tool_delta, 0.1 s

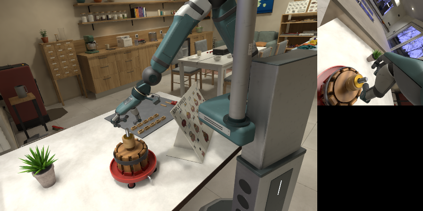R -170 398 683, -12 98 14, -94 -6 -34, 34, tips 15 13 110, 15 80 110, 6 44 77. Base. Camera 656, -4 42 91, 100 9 0

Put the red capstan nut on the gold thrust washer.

R504500476500500499499t500499501i500500500m501500497 B500500500
